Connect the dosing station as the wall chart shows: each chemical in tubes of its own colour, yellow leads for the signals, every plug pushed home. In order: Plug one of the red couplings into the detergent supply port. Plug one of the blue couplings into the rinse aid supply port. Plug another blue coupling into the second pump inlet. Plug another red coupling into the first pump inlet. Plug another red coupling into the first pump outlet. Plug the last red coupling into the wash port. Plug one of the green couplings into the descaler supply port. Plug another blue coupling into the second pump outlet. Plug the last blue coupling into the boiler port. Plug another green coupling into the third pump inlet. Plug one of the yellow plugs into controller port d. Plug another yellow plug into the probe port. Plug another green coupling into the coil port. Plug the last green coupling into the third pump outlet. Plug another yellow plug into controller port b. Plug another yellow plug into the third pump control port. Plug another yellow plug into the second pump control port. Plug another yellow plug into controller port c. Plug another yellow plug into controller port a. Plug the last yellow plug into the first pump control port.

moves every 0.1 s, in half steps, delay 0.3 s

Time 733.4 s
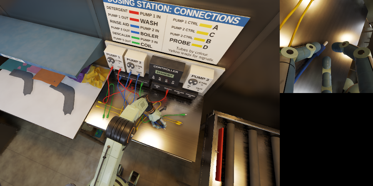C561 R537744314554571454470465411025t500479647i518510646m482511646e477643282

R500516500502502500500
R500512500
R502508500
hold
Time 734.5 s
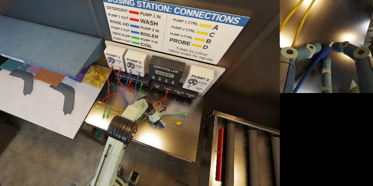C561 R537749314553571454469465411024t500480646i518510646m482511646e478646283

R500504500t500501499i497498498m503498498
R500506500t500504498i493496496m507495496
Rm507494495
Rt500504499i495497498m507493496
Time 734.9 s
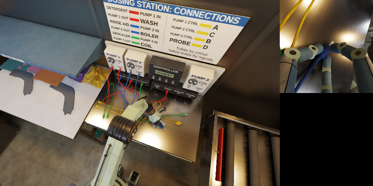C561 R537749314553571454469465411015t500485646i513508647m486509647e478646283

hold
hold
Rt500504498
R500502500
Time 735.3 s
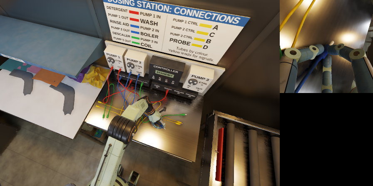C561 R537749314554571454469465411011t500486645i509505644m487509646e478646284

R504490500502500500500
R512476505504498500500
R523470512504488500500t500503499i501501500m503494498
R535472519504480502500
R548476526506476503500i502502501m503494498
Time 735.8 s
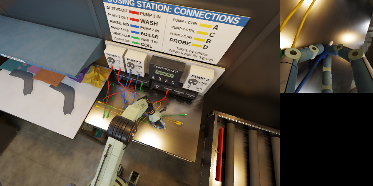C561 R538748314554571455470466411009t500486646i508504644m488509646e478646283

R561480535506472501500t500503499i501501501m502495499
R565488536504474500500i501500501m502496499
R563492534504476498500i500499500m503496498
R566494532504476498500t500504498i499499499m505495497
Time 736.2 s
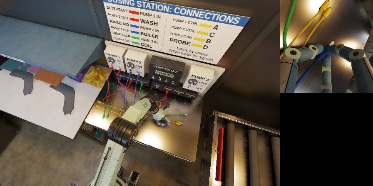C561 R547742319559574466484469406011t500485646i509505644m487508646e479642280

R568498530502474498500i498499498
R568502530500474496500t500505497i497499498m506494496
R566506530500472496500i497498499m507494496
R560510529498470496500t500505498
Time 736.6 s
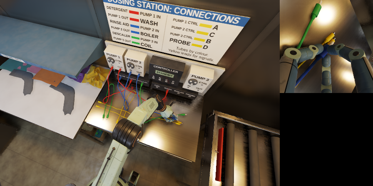C561 R561740327564574479501472404011t500485646i509505644m486508647e484644279

R550512526494470496500i499499500
R536512519494472497500
R525512512494476497500
R518510506496484498500
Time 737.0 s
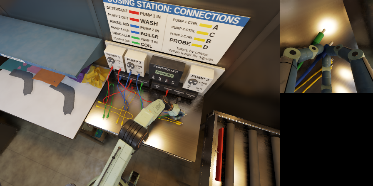C561 R575742334569572492521469407009t500485646i507504643m487507646e490649279

R512510505498492500500t500504499i502501501m503495498
R506508504t500504498
Rt500503498i503502501m502496498
Rm502497499
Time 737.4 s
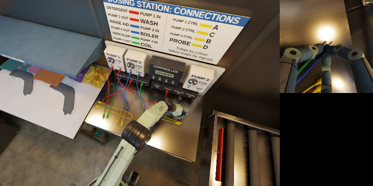C561 R581744336570571499534465412009t500485646i507504643m487508646e493651279

Rt500503499
R498500500500500498500t500502499m502498499
R498502500499500492500t500501500m501499499
R498506500499500484500i499499500m501500500
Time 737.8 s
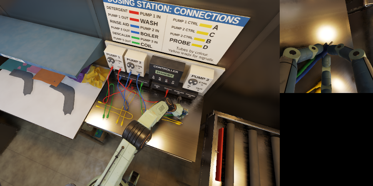C561 R581745337570571499534465413012t500485646i509505644m486508646e494652279

R496508500500500478500t500501500
R496510500500500476500
R496512500500500474500
R496512502500500474500
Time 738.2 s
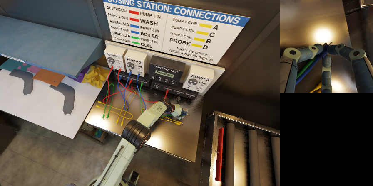C561 R581745337576565499531463413012t500484646i509505644m486509647e493653280

R498510502500500480500m500497499
R498508500499500486500m501497499
Rt500501499i497499499m501497499
R500504500
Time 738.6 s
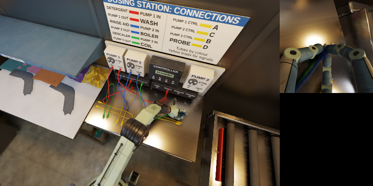C561 R580747337587550499524458413013t500484646i510506645m486509647e491656283

Ri496498498
Ri495498498m501498499
Ri499500500m502498499
Rt500503499i497499499m506497497
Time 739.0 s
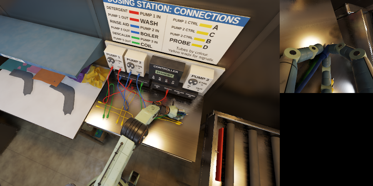C561 R580747337589546499522456413013t500484646i511506645m486508647e491658284

Ri496498498
R502504500t500504499i495497498m506496497
Rt500504498i493497497m506496497
Rt500505498m507495497
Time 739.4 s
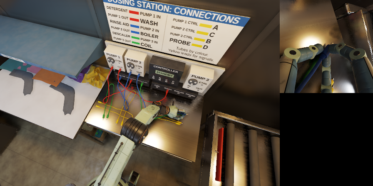C561 R580747337589546499522456413013t500485646i511506646m487508646e491658284

hold
Rt500504498
hold
hold
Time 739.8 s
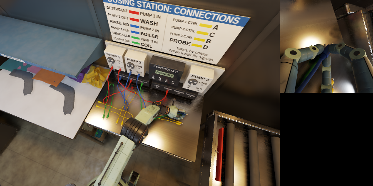C561 R580747337589546499522456413012t500486646i512506646m488508646e491658284

R500492502500500500500
R500482502
R500470504502496498500t500503498i494498497m505497497
R496466504503492494500t500503499i495499498m504498498
R494472503501486492500
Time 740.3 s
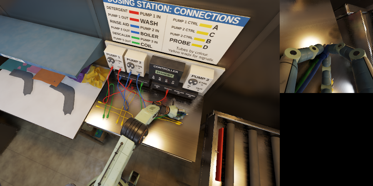C561 R580746337589546499522456413012t500485646i511505645m487507646e491658284

R496478506499480490500i496499498
R495480508497474488500
R493482509497470490500
R491484511499466492500
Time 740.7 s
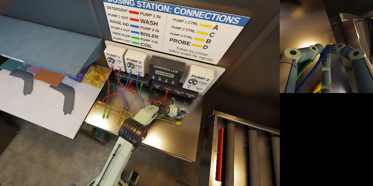C561 R579740338591542507527456414012t500485646i511506645m487507646e489653282

R491486511501466492500
R491488515501466494500i496498498m506497497
R489490517500466496500t500504498i495497498
R489492517500466498500i494497497m507496496
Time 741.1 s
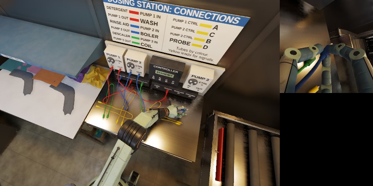C561 R578735341590535528542452423012t500485646i511506645m487507646e489647279

R488494519500466500500t500505498
R490496519500466500500i494497497
R490498521500466500500
R492500523498466502500t500505497m507497497
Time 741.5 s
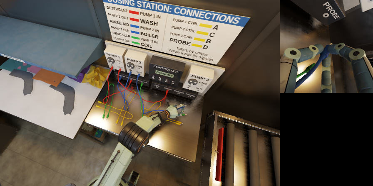C561 R575733345581533549559451436012t500485646i511505645m487507646e491644274

R492500523496464502500
R494502524496466502500
R496504526496466502500
R498504528492466499500
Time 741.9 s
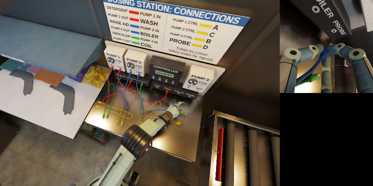C561 R572733351566534567573450454011t500485646i510505645m487507646e494642271

R498504528490466497500
R498506524490468497500
R498506524490472497500
R500506522490476495500t500505498m508496496
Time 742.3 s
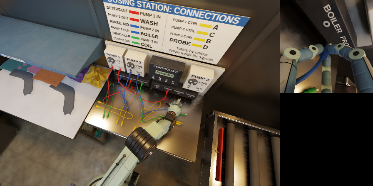C561 R570734357547538580582448476011t500485645i510505645m487507646e499644269

R502508520492482495500t500503499i497499498m505497497
R504506520496490496500
R502506522500494496500m505497498
R501504516
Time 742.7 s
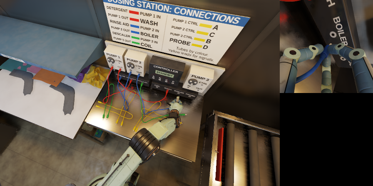C561 R570736362532543585583445496011t500485646i510505645m488507646e502647268

hold
hold
hold
hold
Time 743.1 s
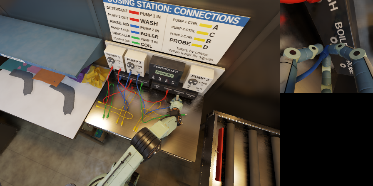C561 R570737366530542585582443499012t500485646i511506645m487507646e504651270

hold
hold
hold
hold
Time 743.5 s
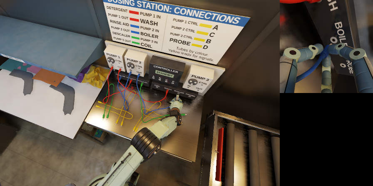C561 R570737366530542585582443499012t500485646i511506645m488507646e504651270

hold
hold
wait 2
R502498502502494500500
R503498506504486498500
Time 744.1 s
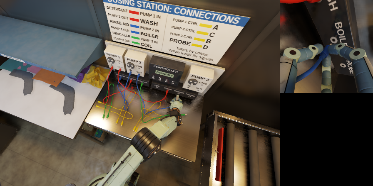C561 R570737366530542585582443499012t500485646i511506645m488507646e504651270

R505498506506484499500
R506498504506484499500
hold
R500500500500496500500
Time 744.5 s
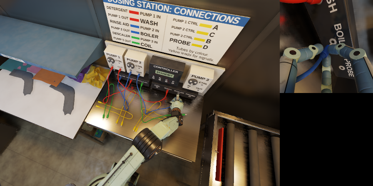C561 R570737367525540588582443503012t500485646i511506645m488507646e505652270

hold
hold
hold
hold
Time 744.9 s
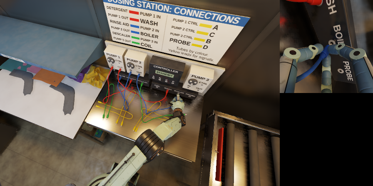C561 R571736367520539590581442507012t500484646i511506645m488507646e508655269

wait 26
R500498502
hold
R502498502
R502500504
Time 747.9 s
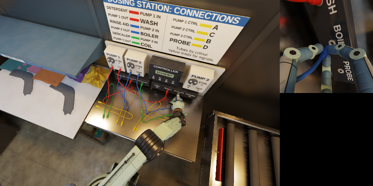C561 R571736367520539590581442507012t500484646i510506645m488507646e508655269

R502500504
R502500504
R501500506
R501500506
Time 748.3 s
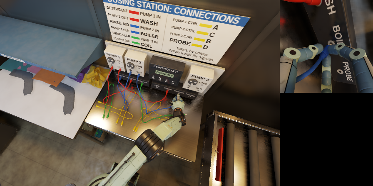C561 R571736368519539590581442507012t500484646i510506645m488507646e508655269

R502500504
hold
hold
R500500502502500498500t500505498i494497498m507496496
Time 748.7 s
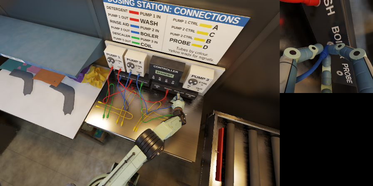C561 R571736369519539590581442507012t500484646i510505645m488507646e508656270

R502500504504502498500t500512494i486492492m516491490
R501500506504502498500t500520489i477488484m525486482
R501502508504500498500t500523486i475486480m528484479
Rt500525484i472485476m530483475
R501502506t500527482i470483473m533481471
